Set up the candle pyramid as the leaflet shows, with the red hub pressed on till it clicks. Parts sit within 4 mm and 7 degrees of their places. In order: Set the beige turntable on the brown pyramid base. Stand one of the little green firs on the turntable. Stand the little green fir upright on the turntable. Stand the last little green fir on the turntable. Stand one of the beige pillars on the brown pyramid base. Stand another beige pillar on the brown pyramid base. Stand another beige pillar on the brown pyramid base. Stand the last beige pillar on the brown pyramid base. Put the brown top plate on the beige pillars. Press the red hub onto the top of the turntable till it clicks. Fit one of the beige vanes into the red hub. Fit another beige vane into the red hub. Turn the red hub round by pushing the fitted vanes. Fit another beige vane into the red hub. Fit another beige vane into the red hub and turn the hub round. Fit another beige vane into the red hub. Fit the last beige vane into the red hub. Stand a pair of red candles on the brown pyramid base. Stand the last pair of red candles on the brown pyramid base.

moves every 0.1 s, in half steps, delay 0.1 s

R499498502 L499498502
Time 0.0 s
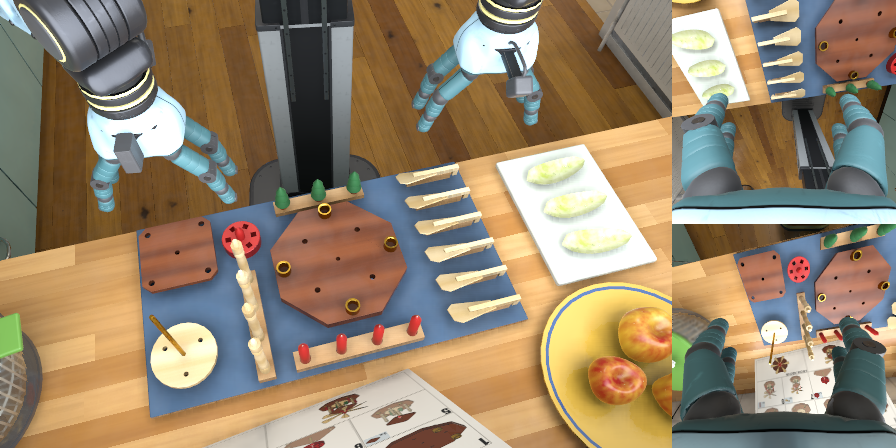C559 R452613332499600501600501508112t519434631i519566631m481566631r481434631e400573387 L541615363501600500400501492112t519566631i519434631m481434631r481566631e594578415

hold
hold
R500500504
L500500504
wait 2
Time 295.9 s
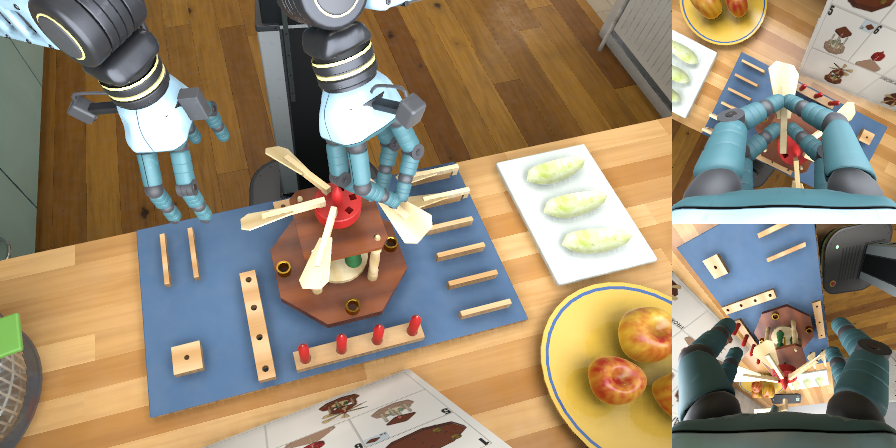C559 R457620342517599498507501600099t519442631i519558631m481558631r481442631e391587389 L510615331532588464426500433000t519506630i519494630m481490631r481509631e557574393

L488522493497490501500
L494522499
L500520500
L502518504
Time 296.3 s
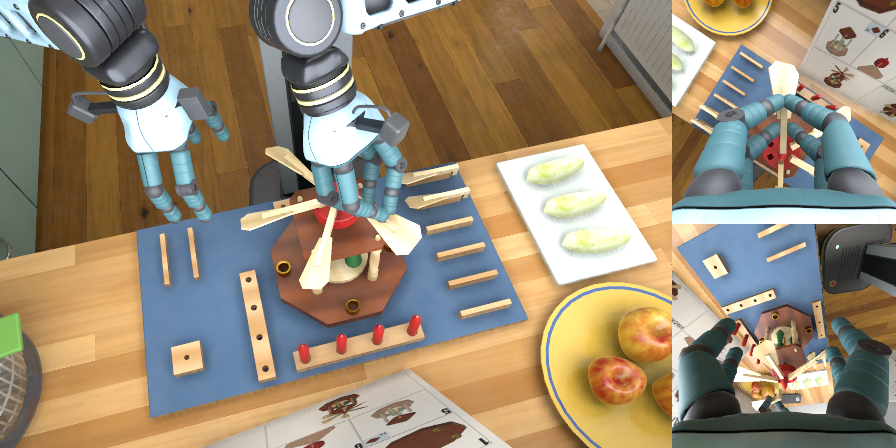C559 R457620342517598498507501600099t519442631i519558631m481558631r481442631e391587389 L508619329535587467432499427000t519506630i519494630m481490631r481509631e552576391

L503514502
L502510504
hold
L502504504
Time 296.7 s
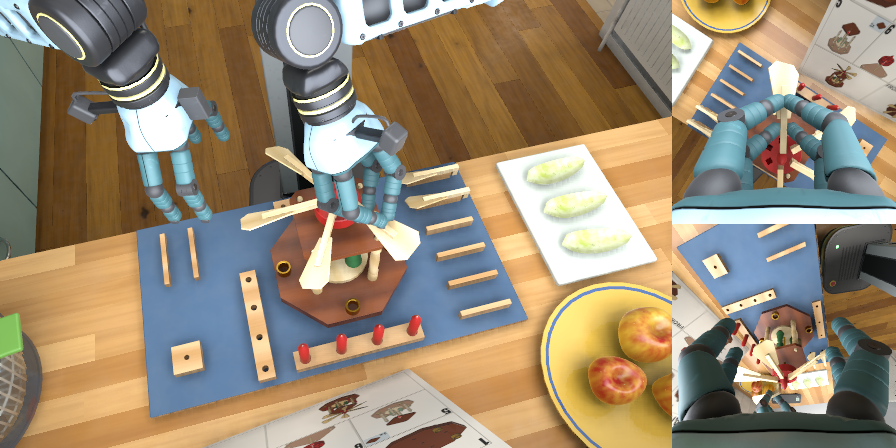C559 R457620342517598498507501600099t519442631i519558631m481558631r481442631e391587389 L508621329535587466432499427000t519506630i519494630m481490631r481509631e552577391

hold
hold
L501498503
hold
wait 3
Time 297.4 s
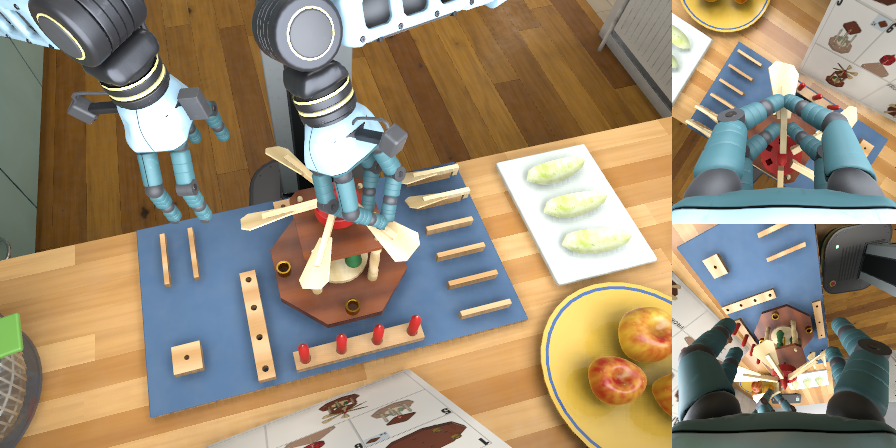C559 R457620342517598498507501600099t519442631i519558631m481558631r481442631e391587389 L508622329535587466432499427000t519506630i519494630m481490631r481509631e552578391

hold
hold
hold
hold
L505500503
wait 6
L502500504
L502500504497500501500
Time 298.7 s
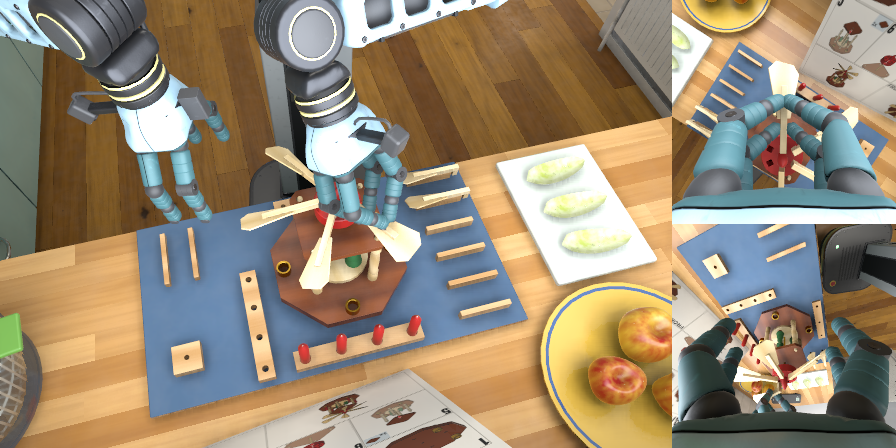C559 R457620342517598498507501600099t519442631i519558631m481558631r481442631e391587389 L508622329535587466432499427000t519506630i519494630m481490631r481509631e553578391

hold
L502500504
L502502504498500499500
L502504504
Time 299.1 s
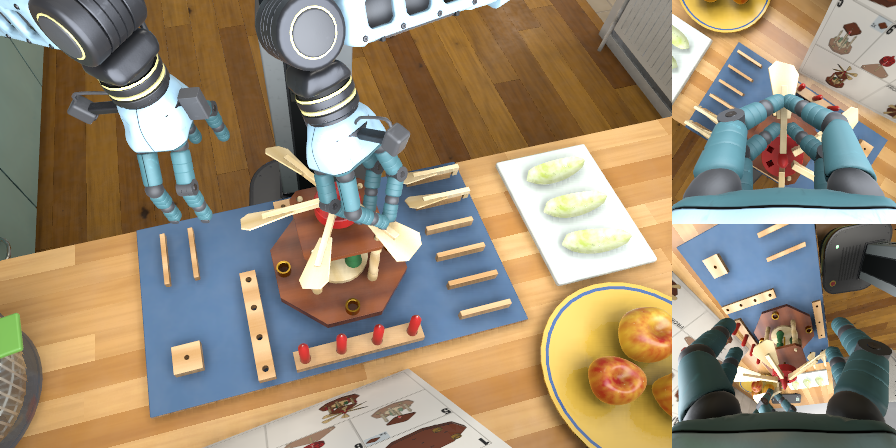C559 R457620342517598498507501600099t519442631i519558631m481558631r481442631e391587389 L508622329535587465432498427000t519506630i519494630m481490631r481509631e553578391

L502506504
L502506504
L501506503
L502506501
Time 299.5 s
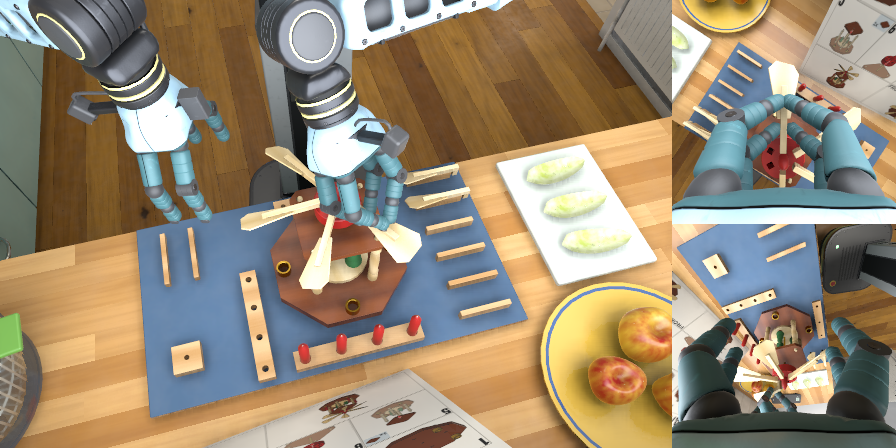C559 R457620342517598498507501600099t519442631i519558631m481558631r481442631e391587389 L508624329535587465432498427000t519506630i519494630m481490631r481509631e553578391

L502506501
L502506504
L502506504
L501506503
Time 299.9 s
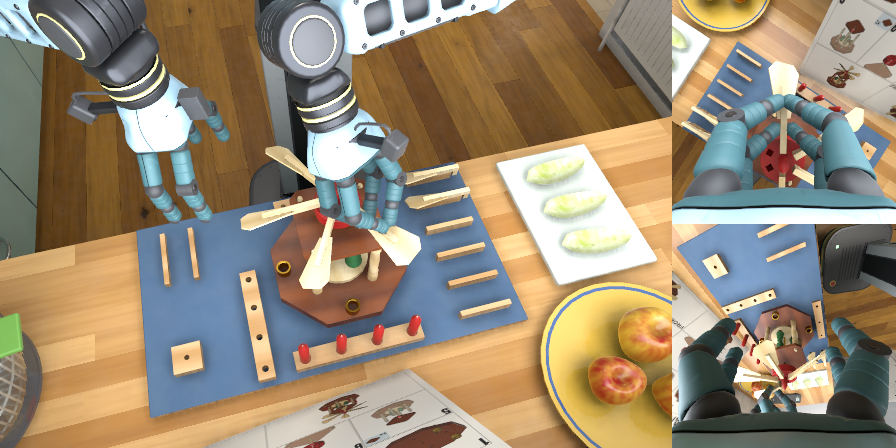C559 R457620342517598498507501600099t519442631i519558631m481558631r481442631e391587389 L508625329535587465432498427000t519506630i519494630m481490631r481509631e553579391

L501506503
L501506503
L501506503
hold
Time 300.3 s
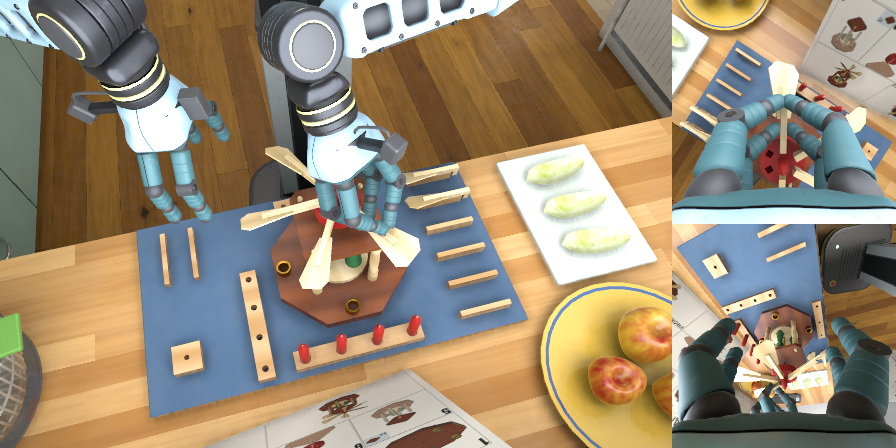C559 R457620342517598498507501600099t519442631i519558631m481558631r481442631e391587389 L508626329535587465432498427000t519506630i519494630m481490631r481509631e553579391

L501502503
hold
hold
hold
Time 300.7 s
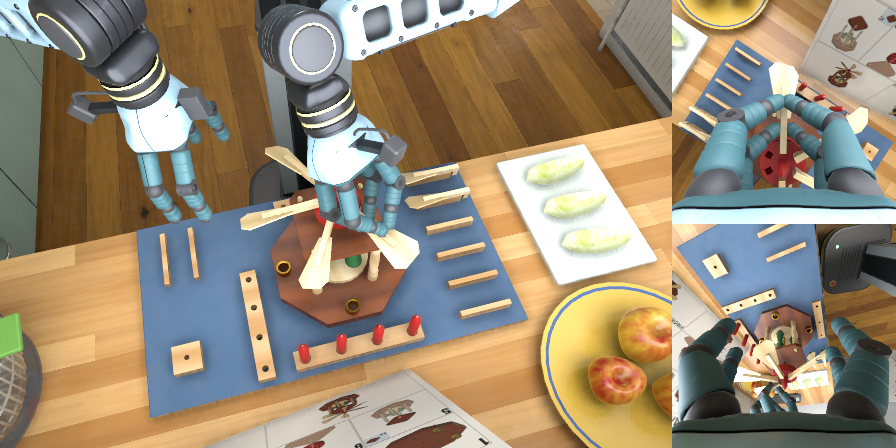C559 R457620342517598498507501600099t519442631i519558631m481558631r481442631e391587389 L508627329535587465432498427000t519506630i519494630m481490631r481509631e553579391

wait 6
L501498503499504502500
L500498500499508502500
L498498499500512500500
L498498499500514500500
L497498498500518500500
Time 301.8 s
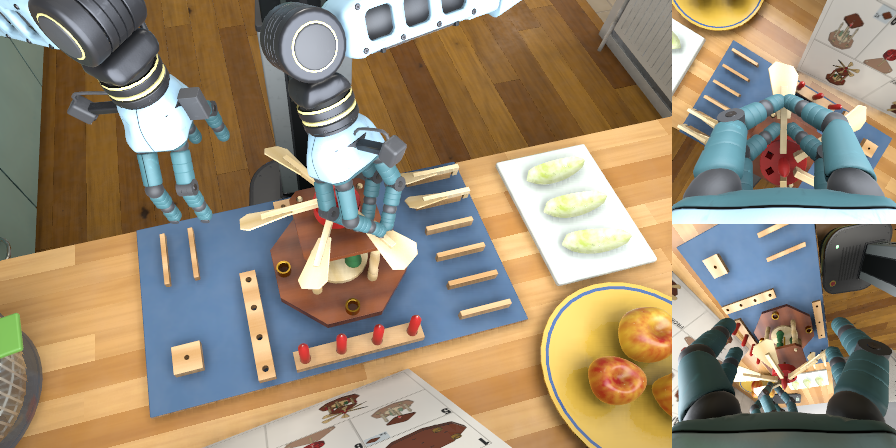C559 R457620342517598498507501600099t519442631i519558631m481558631r481442631e391587389 L508626329533587464429498430000t519506630i519494630m481490631r481509631e554579391

L495498497500522500500
L493498496500524500500
L493498496500526500500
L490498496499526502500
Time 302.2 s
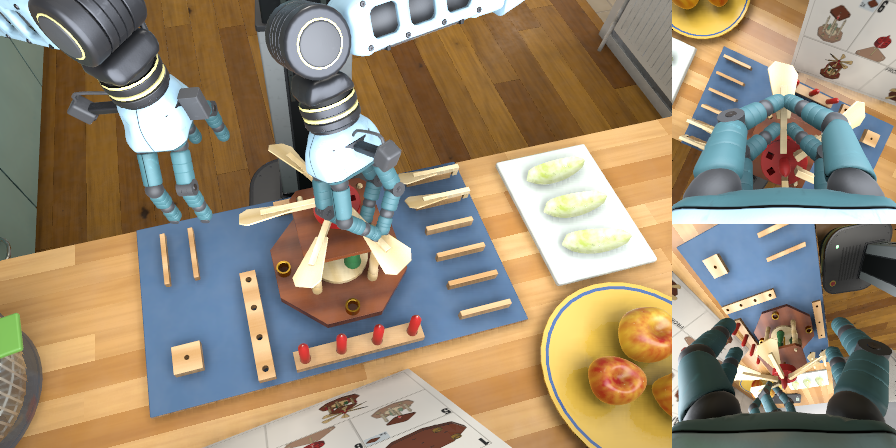C559 R457620342517598498507501600099t519442631i519558631m481558631r481442631e391587389 L507626328529587460421498439000t519506630i519494630m481490631r481509631e556579392

L490498496499526502500
L490500496499526502500
L490500496500526500500
L491498499500524500500
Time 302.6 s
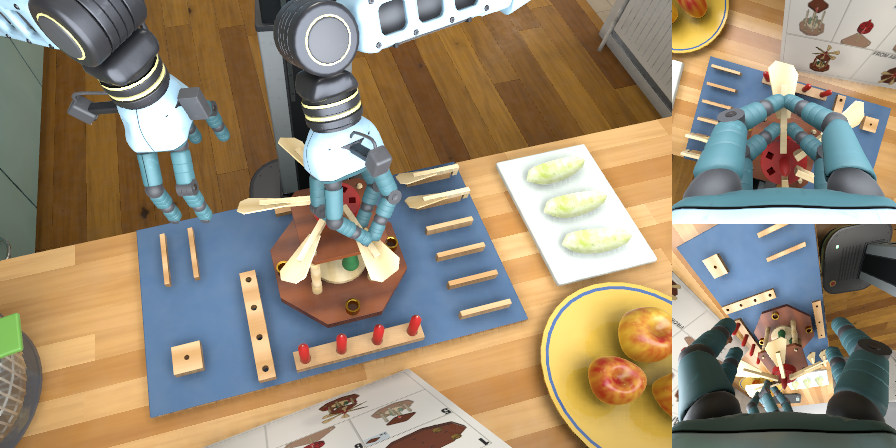C559 R457620342517598498507501600099t519442631i519558631m481558631r481442631e391587389 L505626326522587456412498452000t519506630i519494630m481490631r481509631e558580392

L494498499500522500500
L494498499500518500500
L496498500500516500500
L496498502499512502500
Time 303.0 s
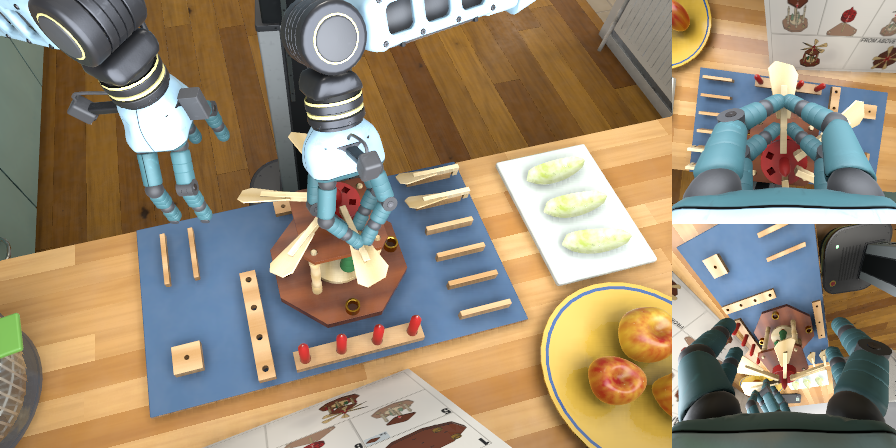C559 R457620342517598498507501600099t519442631i519558631m481558631r481442631e391587389 L503626326516587453407498464000t519506630i519494630m481490631r481509631e560580392

L498498503499508502500
L499498502
hold
hold
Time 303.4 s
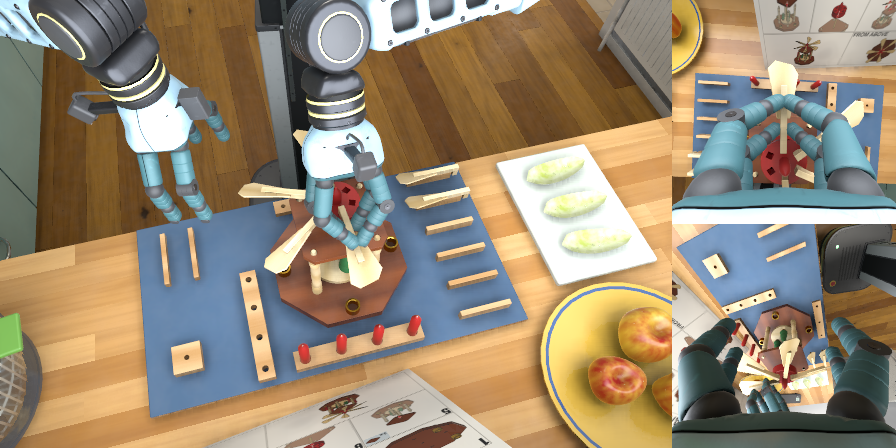C559 R457620342517598498507501600099t519442631i519558631m481558631r481442631e391587389 L502626325513587452405498470000t519506630i519494630m481490631r481509631e561580393

L501500503
hold
hold
hold
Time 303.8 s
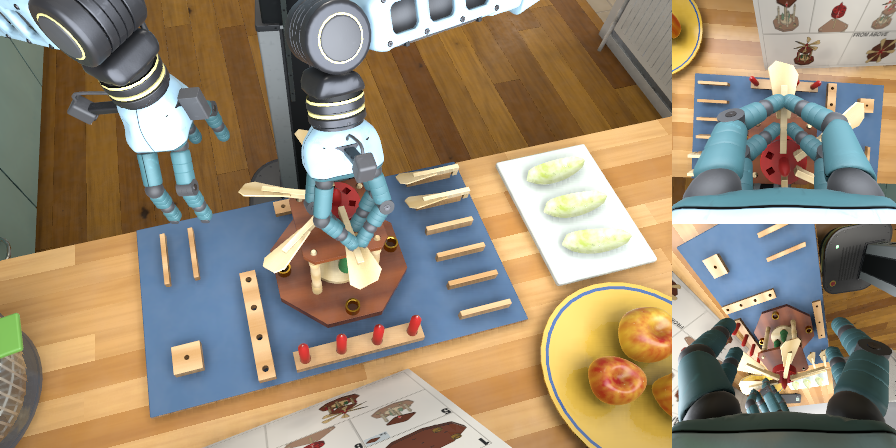C559 R457620342517598498507501600099t519442631i519558631m481558631r481442631e391587389 L502626325513587452405497470000t519506630i519494630m481490631r481509631e561580393

hold
L501498503500502500500
hold
L499498502500506500500
L499500502500508500500
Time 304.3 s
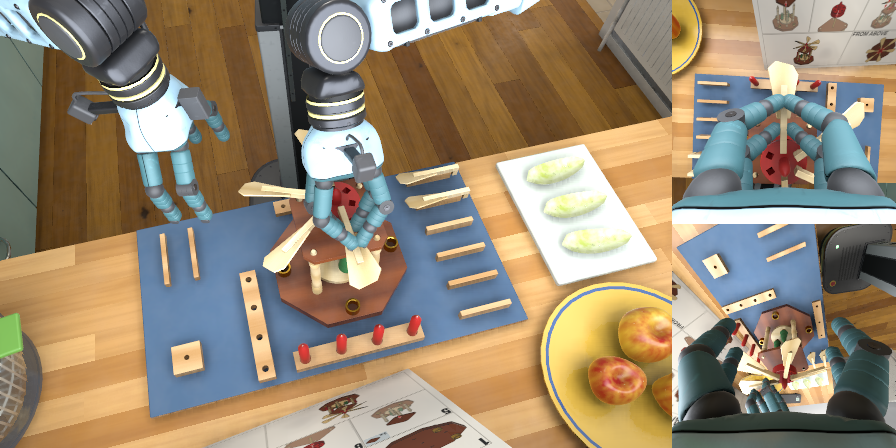C559 R457620342517598498507501600099t519442631i519558631m481558631r481442631e391587389 L502626325512587452404498471000t519506630i519494630m481490631r481509631e561580393

L496500502500512500500
L494498501500516500500
L492498502500522500500
L491498504500524500500
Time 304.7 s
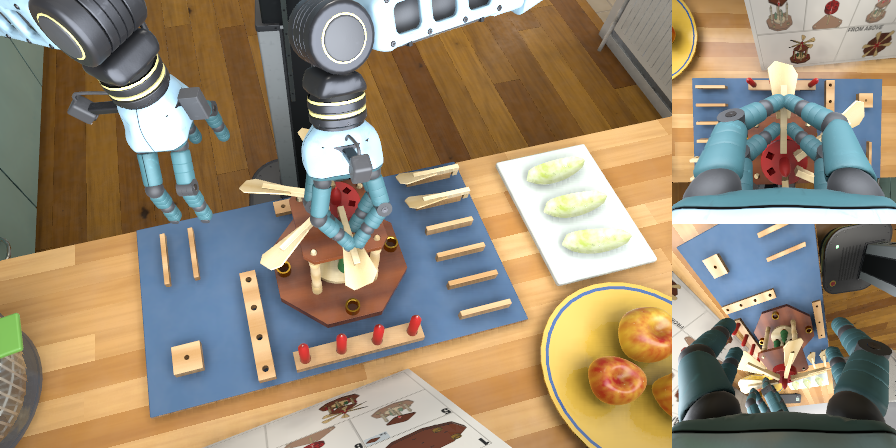C559 R457620342517598498507501600099t519442631i519558631m481558631r481442631e391587389 L501626325509587452403498477000t519506630i519494630m481490631r481509631e561580393

L489500503499526502500
L489500503499528502500
L489498503500530500500
L489498503500530500500
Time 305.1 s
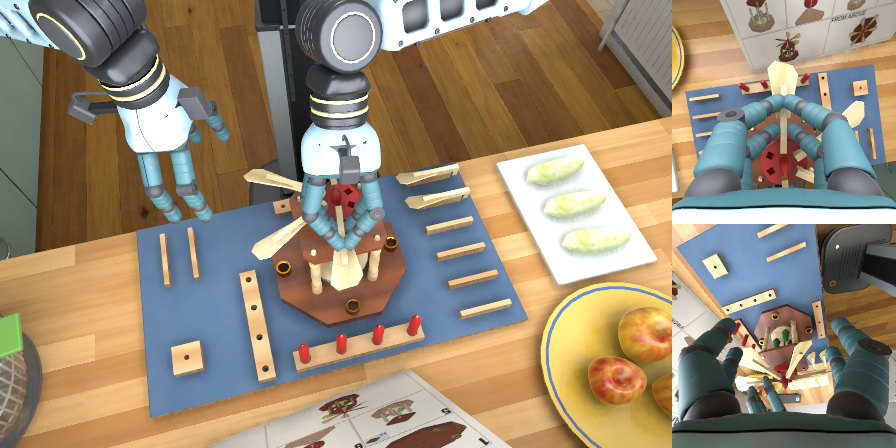C559 R457620342517598498507501600099t519442631i519558631m481558631r481442631e391587389 L499626325502587451400498492000t519506630i519494630m481490631r481509631e563581393

L486498503500528500500
L488500504499528502500
L488500504499528502500
L490500505500528500500
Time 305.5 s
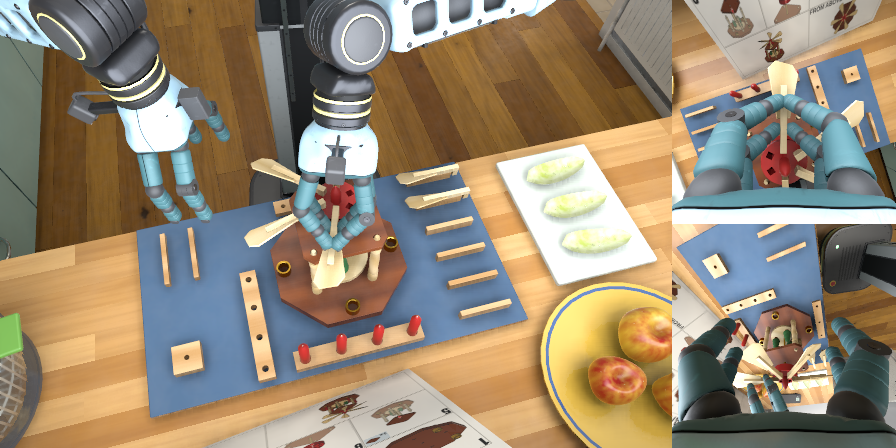C559 R457620342517598498507501600099t519442631i519558631m481558631r481442631e391587389 L497626325493587451401498510000t519506630i519494630m481490631r481509631e565582394

L490500505500530500500
L490500505500530500500
L489498507499530502500
L490498508500528500500
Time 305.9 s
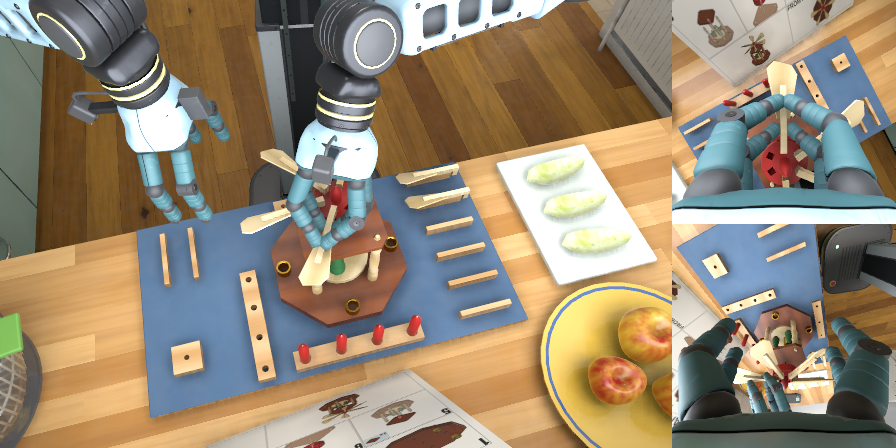C559 R457620342517598498507501600099t519442631i519558631m481558631r481442631e391587389 L494626326485587453404498528000t519506630i519494630m481490631r481509631e567583394

L490498508500528500500
L490500508500528500500
L489500507499528502500
L489500510499528502500
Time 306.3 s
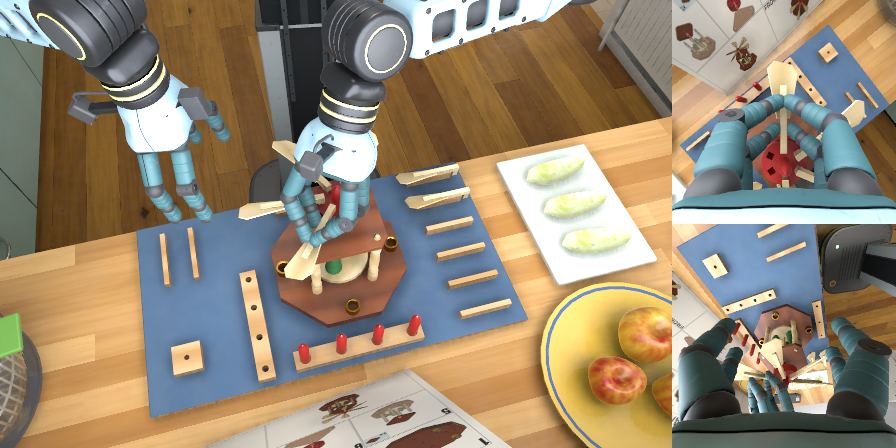C559 R457620342517598498507501600099t519442631i519558631m481558631r481442631e391587389 L492626327477587457410498544000t519506630i519494630m481490631r481509631e568584395

L489498510500528500500
L491498511500530500500
L491498511500530500500
L492498509500528500500
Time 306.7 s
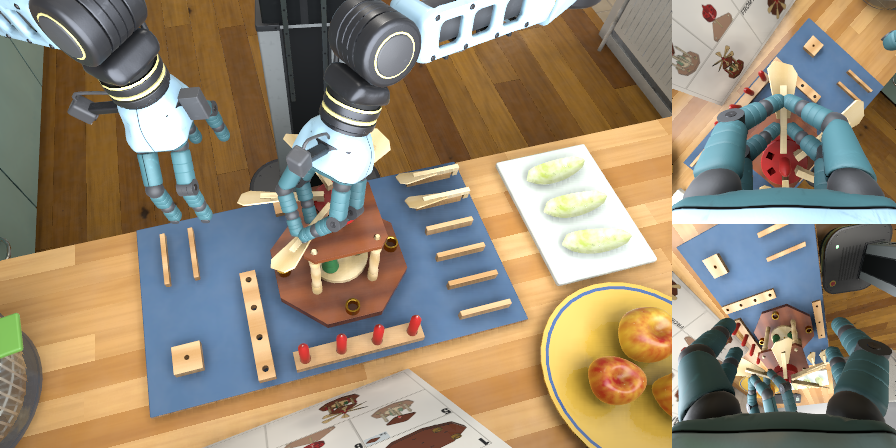C559 R457620342517598498507501600099t519442631i519558631m481558631r481442631e391587389 L490626328469587461419498559000t519506630i519494630m481490631r481509631e568585395

L493498512500528500500
L493498512500528500500
L493498512499528502500
L493498512501528503500
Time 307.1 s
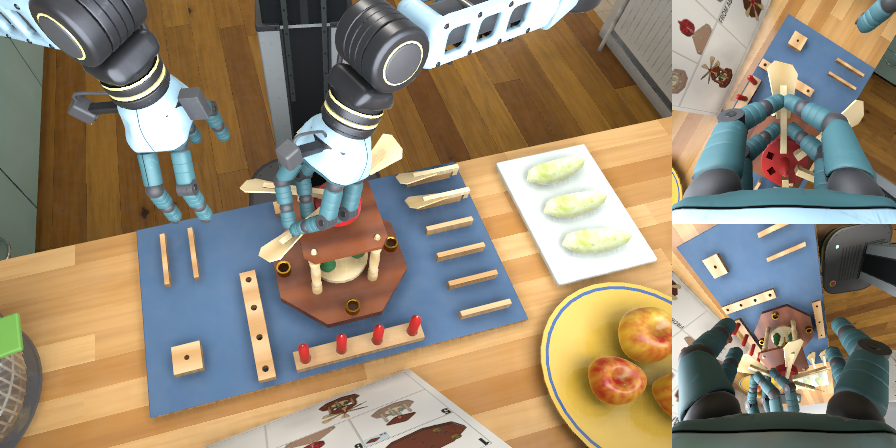C559 R457620342517598498507501600099t519442631i519558631m481558631r481442631e391587389 L488626329463587467431498572000t519506630i519494630m481490631r481509631e568587395

L494498513500530500500
L494500513500530500500
L494500513500528500500
L493498515500528500500
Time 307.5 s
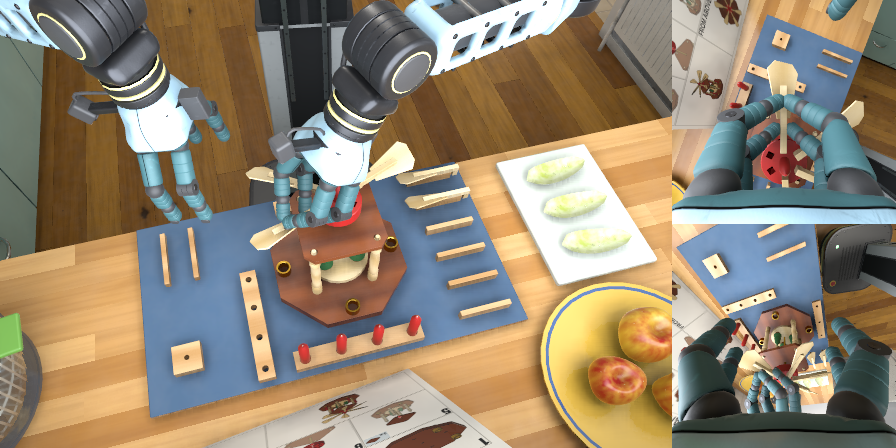C559 R457620342517598498507501600099t519442631i519558631m481558631r481442631e391587389 L487626331458587474445498583000t519506630i519494630m481490631r481509631e568588395

L495498516500528500500
L495498516500528500500
L496498514500528500500
L497498517500530500500
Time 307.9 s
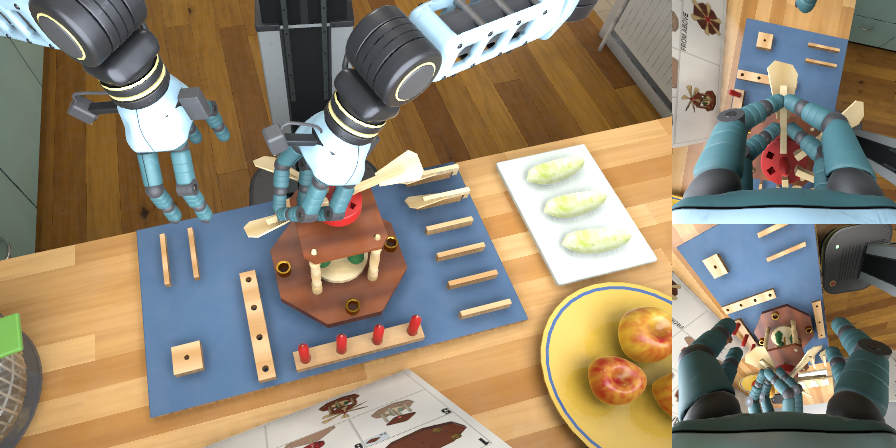C559 R457620342517598498507501600099t519442631i519558631m481558631r481442631e391587389 L486626333454587482460498592000t519506630i519494630m481490631r481509631e567589394

L498498515500530500500
L498500515500528500500
L498500515500528500500
L499500516500528500500
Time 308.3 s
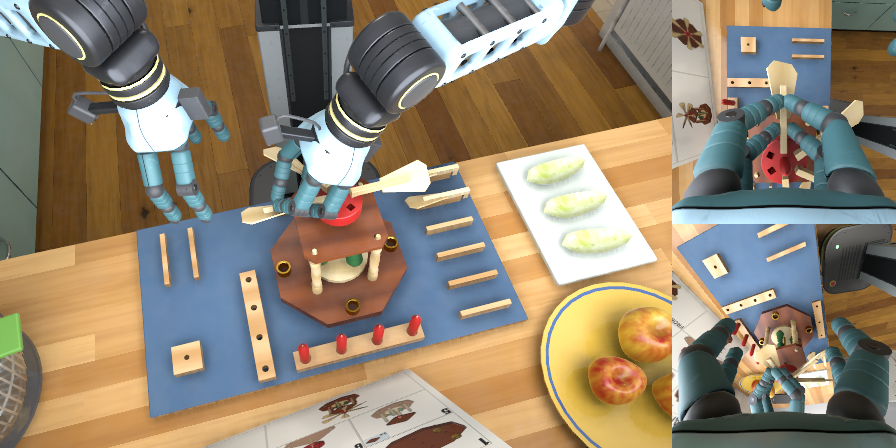C559 R457620342517598498507501600099t519442631i519558631m481558631r481442631e391587389 L485626336451587490477498597000t519506630i519494630m481490631r481509631e566590394

L499498516500528500500
L499498516500528500500
L500500514500528500500
L501500517500530500500
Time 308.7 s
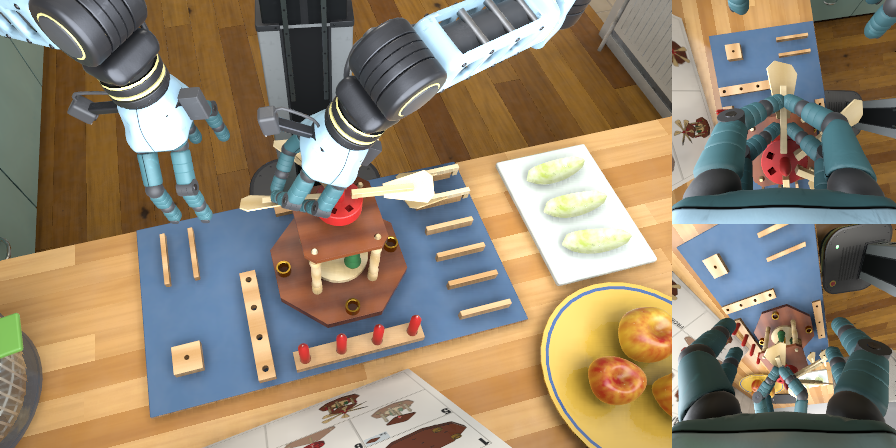C559 R457620342517598498507501600099t519442631i519558631m481558631r481442631e391587389 L485626338450587499494498600000t519506630i519494630m481490631r481509631e564591393

L502500515500528500500
L501498517500528500500
L502498515500526500500
L502500515502524501500
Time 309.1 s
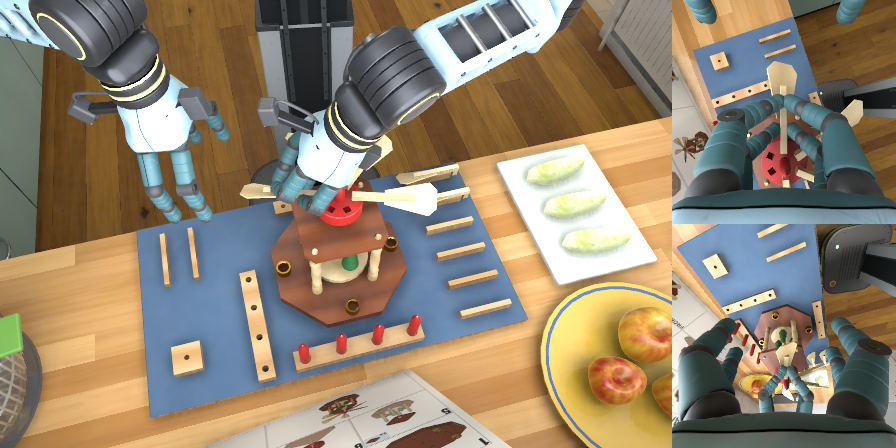C559 R457620342517598498507501600099t519442631i519558631m481558631r481442631e391587389 L485626341451587507511498599000t519506630i519494630m481490631r481509631e562592392

L501500513502522501500
L503500511500518500500
L502500508500512500500
L503498507500508500500
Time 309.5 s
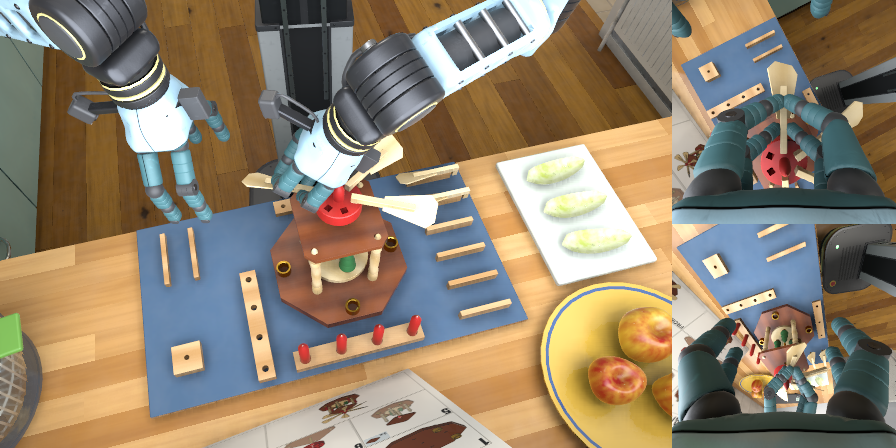C559 R457620342517598498507501600099t519442631i519558631m481558631r481442631e391587389 L485626343452587514525498597000t519506630i519494630m481490631r481509631e560592392

hold
L502498504
hold
hold
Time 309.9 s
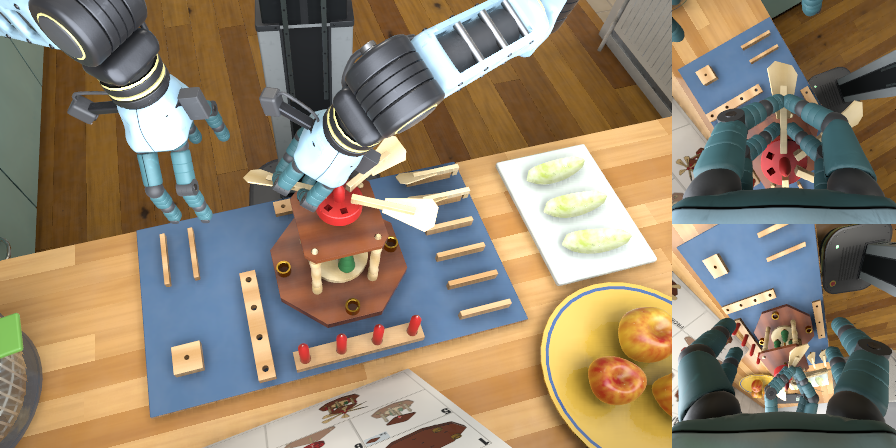C559 R457620342517598498507501600099t519442631i519558631m481558631r481442631e391587389 L485626343453587516528498596000t519506630i519494630m481490631r481509631e560592392

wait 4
L501500503
hold
L501502503
L502504501
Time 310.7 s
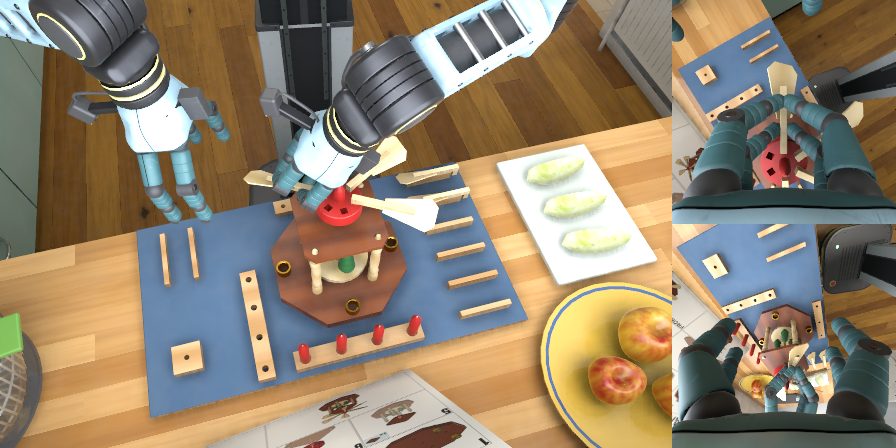C559 R457620342517598498507501600099t519442631i519558631m481558631r481442631e391587389 L485626343453587516528497596000t519506630i519494630m481490631r481509631e560592392

L502504501
hold
L502498504
hold
hold
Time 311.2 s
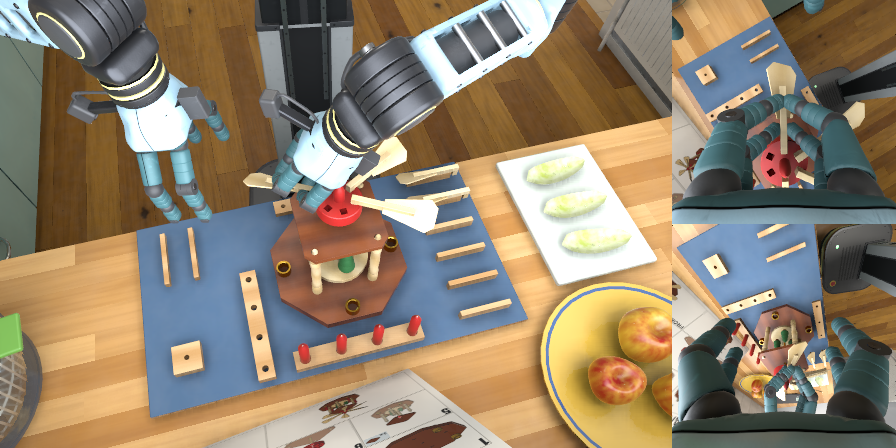C559 R457620342517598498507501600099t519442631i519558631m481558631r481442631e391587389 L485627343453587516528498596000t519506630i519494630m481490631r481509631e560592392

hold
hold
hold
Lt500496498i500508496m500511495r500489495
Lt500503500i500500499m500503498r500497498
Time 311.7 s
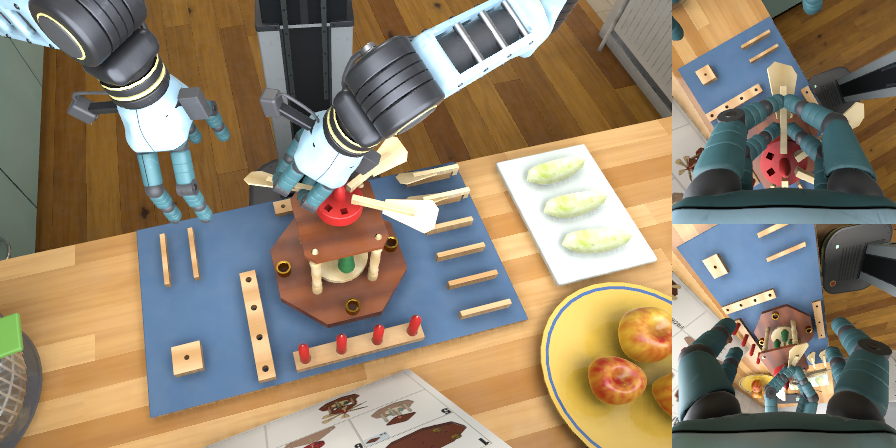C559 R457620342517598498507501600099t519442631i519558631m481558631r481442631e391587389 L485626343453587516528498596000t519506630i519494630m481490631r481509631e560592392

Lt500510501i500491501m500495500r500505500
Lt500512501i500488501m500492500r500508500
Lm500492500r500509500
Lr500506500
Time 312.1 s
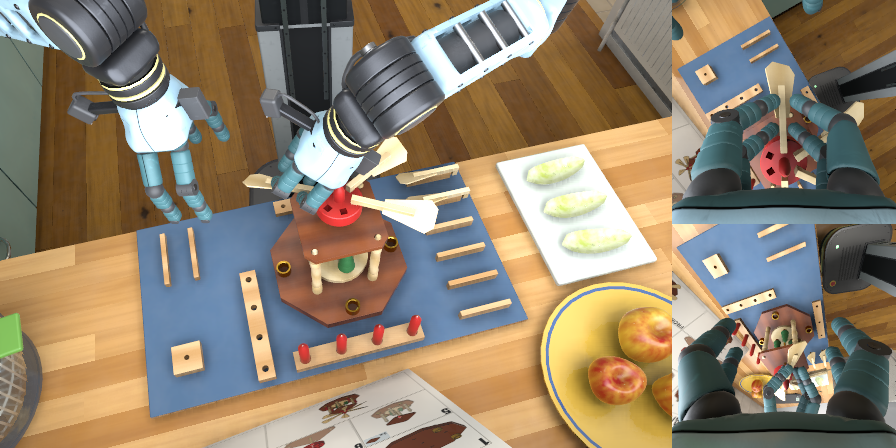C559 R457620342517598498507501600099t519442631i519558631m481558631r481442631e391587389 L485626343453587516528497596013t519515631i519486631m481485631r481514631e560592392

Lm500498500
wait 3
L501496503
L501490503
L501482503
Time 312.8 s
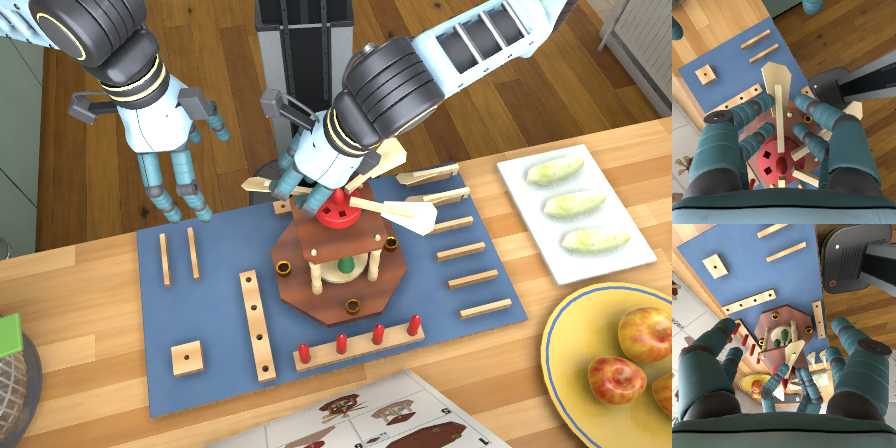C559 R457620342517598498507501600099t519442631i519558631m481558631r481442631e391587389 L485626343453587516528497596020t519518631i519482631m481482631r481519631e560592392

L501470503
L501462503
L501456503
L501460503
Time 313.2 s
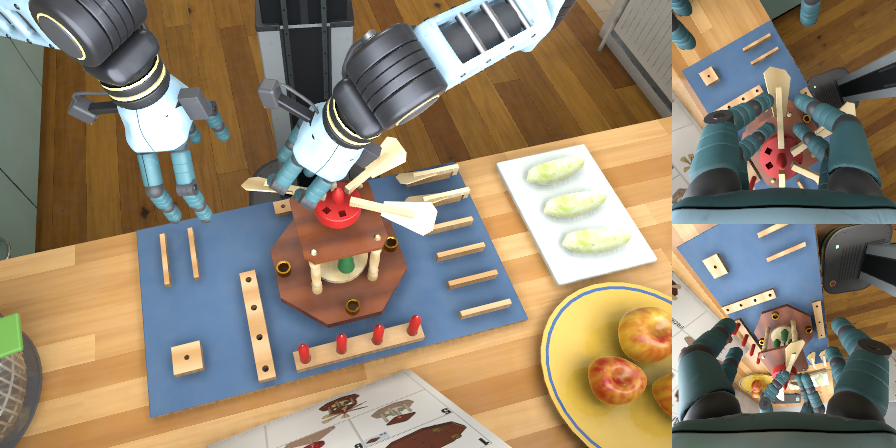C559 R457620342517598498507501600099t519442631i519558631m481558631r481442631e391587389 L485622343453587516528497596020t519518631i519482631m481482631r481519631e559590392

L501470503
L502480504
hold
hold
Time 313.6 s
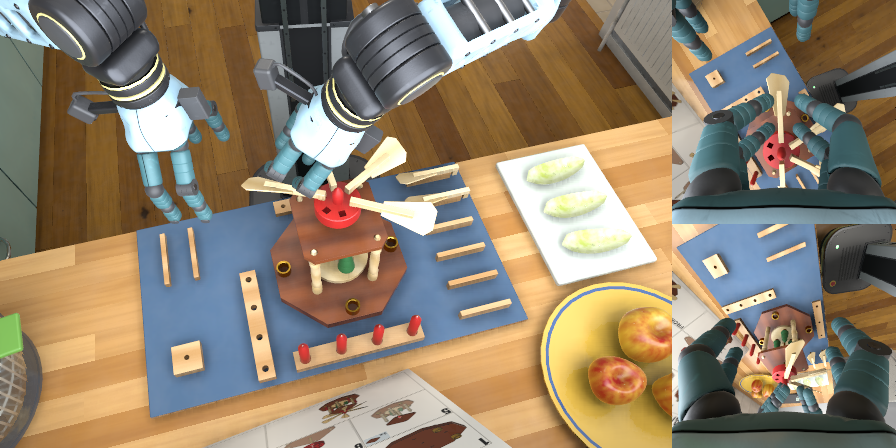C559 R457620342517598498507501600099t519442631i519558631m481558631r481442631e391587389 L485616343453587516528497596020t519518631i519482631m481482631r481519631e558587391

hold
L506498506
L512498507498498499500
L523498512498494499500
L534498517498492499500
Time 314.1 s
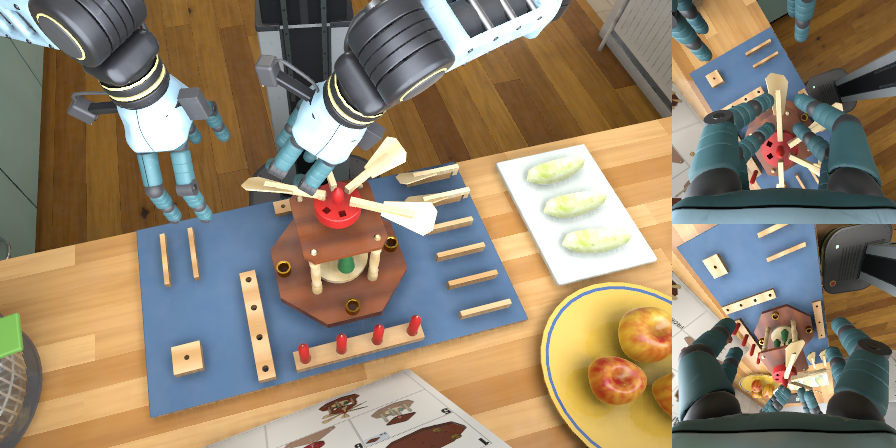C559 R457620342517598498507501600099t519442631i519558631m481558631r481442631e391587389 L486616343453587516528498596020t519518631i519482631m481482631r481519631e559587392

L551498525500488500500
L562496529501486498500
L573496534501482498500
L580496538499480497500
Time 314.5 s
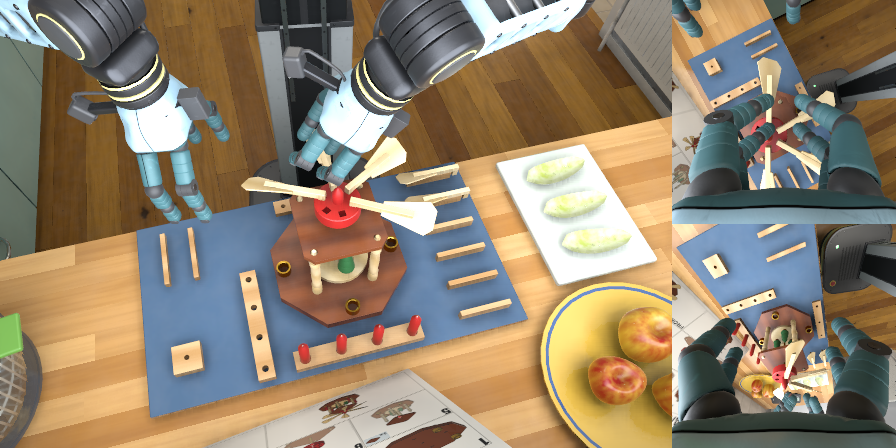C559 R457620342517598498507501600099t519442631i519558631m481558631r481442631e391587389 L493616347452587512521498598020t519518631i519482631m481482631r481519631e569588395

L583498540499480497500
L585500542499480497500
L583500540501480498500
L580502538501480498500
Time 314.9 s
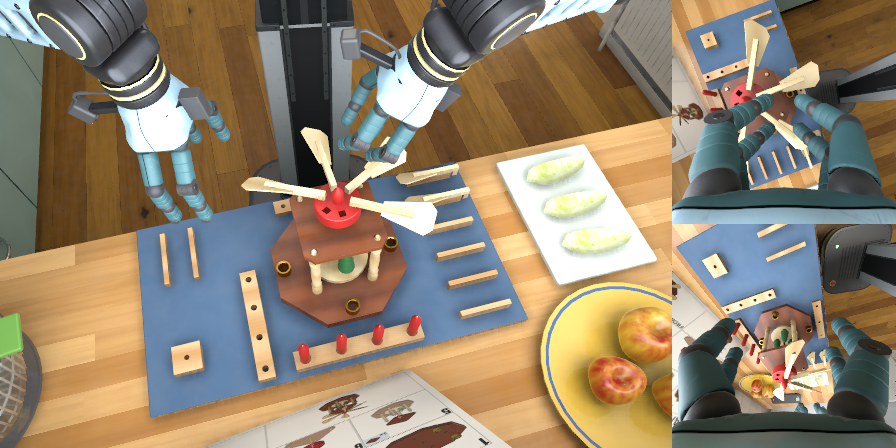C559 R457620342517598498507501600099t519442631i519558631m481558631r481442631e391587389 L507616353452588505509499600020t519518631i519482631m481482631r481519631e583590403

L575510538501480498500
L572518536499482497500
L567532533499484497500
L561544531499484497500e543506560
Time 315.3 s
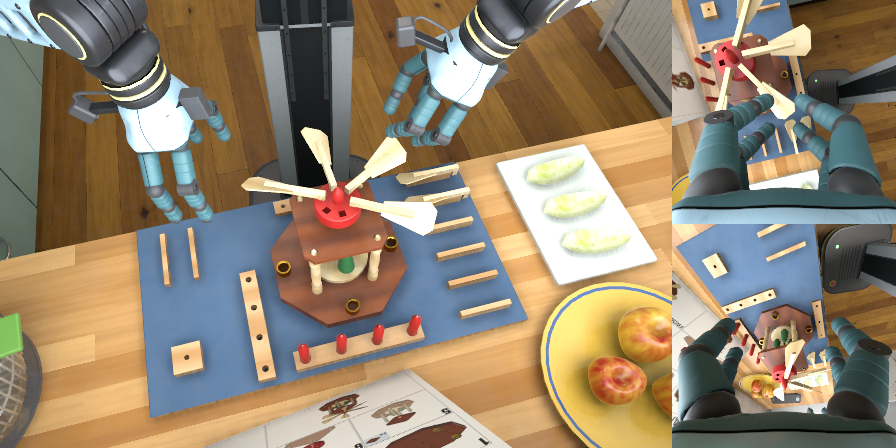C559 R457620342517598498507501600099t519442631i519558631m481558631r481442631e391587389 L521617359453588499497500600020t519518631i519482631m481482631r481519631e595591415

L553558529501486498500
L548566525501486498500
L546572524501488498500
L544578523501488498500
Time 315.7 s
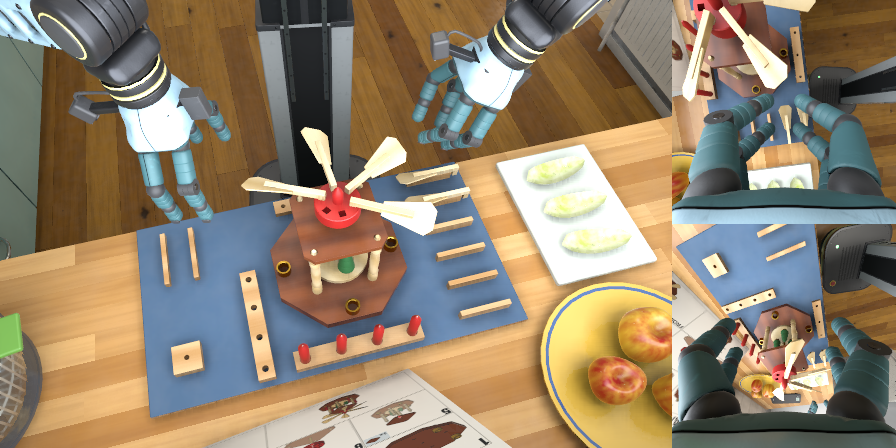C559 R457620342517598498507501600099t519442631i519558631m481558631r481442631e391587389 L531626364454589494487500599020t519518631i519482631m481482631r481519631e602593426

L542578519499488497500
L539578517499488497500
L531576515499490497500
L524572510498492499500
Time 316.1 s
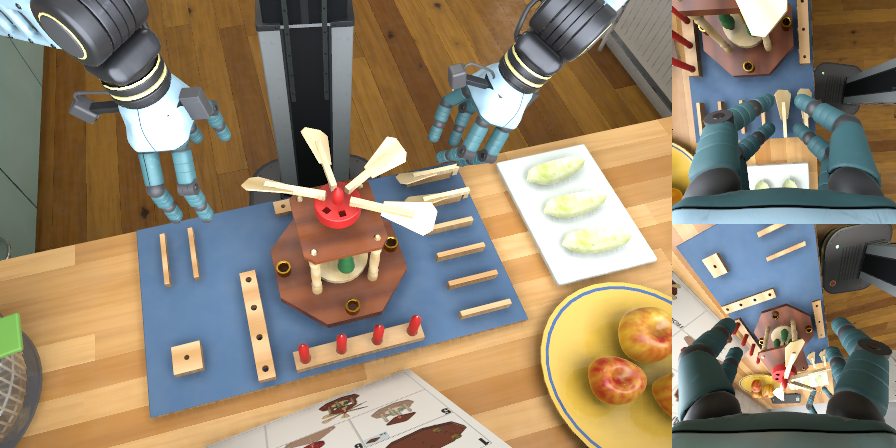C559 R457620342517598498507501600099t519442631i519558631m481558631r481442631e391587389 L539640367455589490480500598020t519518631i519482631m481482631r481519631e606596435

L515566510500494500500
L510562506
L504556505500496500500
L500552504498498499500
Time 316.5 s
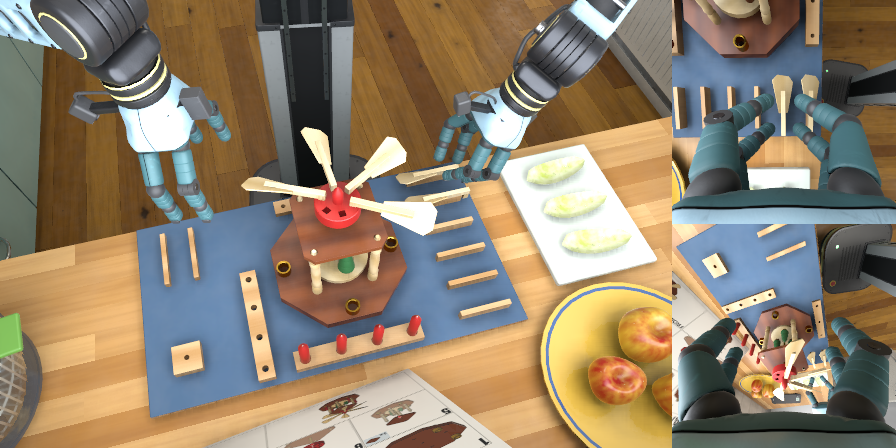C559 R457620342517599498507501600099t519442631i519558631m481558631r481442631e391587389 L542653368456589489476500597020t519518631i519482631m481482631r481519631e607598439

L498544503
L498534503
L499522502
L499514502
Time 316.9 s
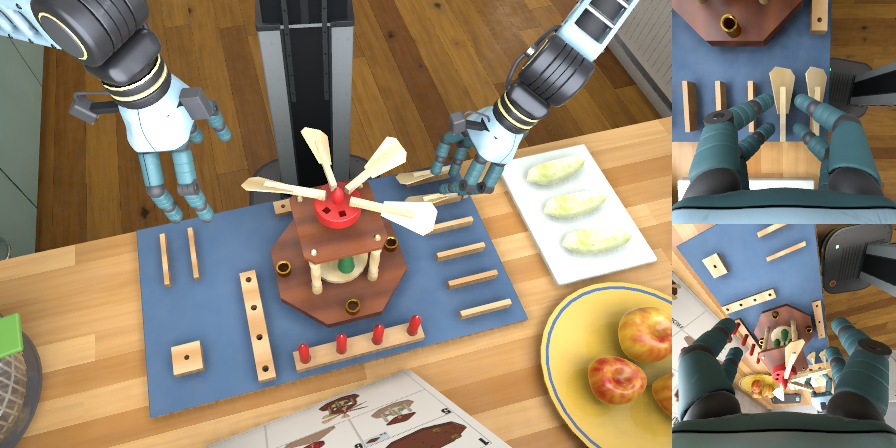C559 R457620342517599498507501600099t519442631i519558631m481558631r481442631e391587389 L543661368456589488475501597020t519518631i519482631m481482631r481519631e607600438

L499508502
hold
L499502502
hold
